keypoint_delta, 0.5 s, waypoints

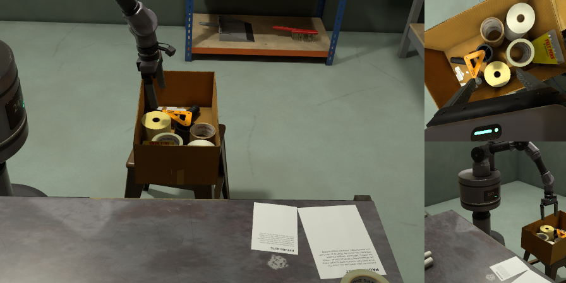R -128 1035 1505, 17 98 -2, -14 0 -99, 110. Camera 1697, 3 63 77, 100 -5 0

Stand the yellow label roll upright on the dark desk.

R497634497
